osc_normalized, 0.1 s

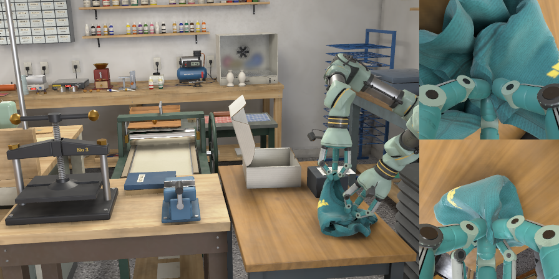R 467 -22 128, 10 19 -98, -98 -15 -13, 2, tips 0 -9 144, 8 6 143, -7 1 142. L 437 56 47, 45 -26 -86, 89 2 46, 2, tips 0 11 144, 7 -3 142, -8 -4 142. Base. Camera 928 1251 622, -7 -96 -27, -100 8 -3

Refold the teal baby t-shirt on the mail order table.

[0.000, 0.000, 0.000, 0.000, 0.000, 0.000, 0.82, 0.000, 0.000, 0.000, 0.000, 0.000, 0.000, 0.000, 0.000, 0.000, 0.003, 0.011, 0.023, 0.018, 0.010, 0.000, 0.83, 0.000, 0.000, 0.000, 0.000, 0.000, 0.000, 0.000, 0.000, 0.000, 0.000, 0.000, 0.000]
